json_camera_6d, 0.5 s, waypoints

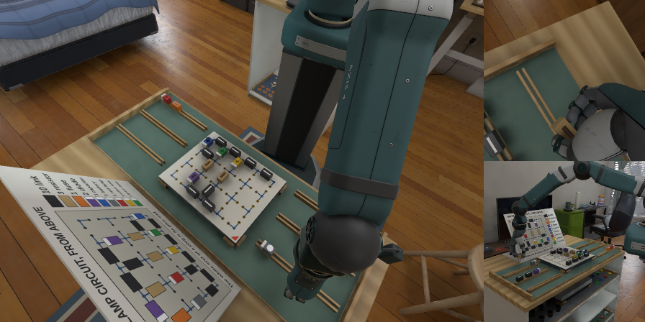R 129 198 471, 20 0 98, -35 93 7, 11, tips 18 49 120, 23 74 99, 5 75 104. Base. Camera 599, 5 -56 -83
{"arm": {"position": [0.129, 0.198, 0.471], "rotation": [0.914, 0.362, -0.186, -0.355, 0.932, 0.071], "gripper": 0.011, "thumb": [0.018, 0.049, 0.120], "index": [0.023, 0.074, 0.099], "middle": [0.005, 0.075, 0.104]}, "base": [0.000, 0.000, 0.000]}

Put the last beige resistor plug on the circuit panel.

{"arm": {"position": [0.050, 0.143, 0.502], "rotation": [0.985, -0.108, 0.137, 0.100, 0.993, 0.063], "gripper": 0.000, "thumb": [0.019, 0.057, 0.115], "index": [0.023, 0.073, 0.099], "middle": [0.005, 0.075, 0.104]}, "base": [0.000, 0.000, 0.000]}
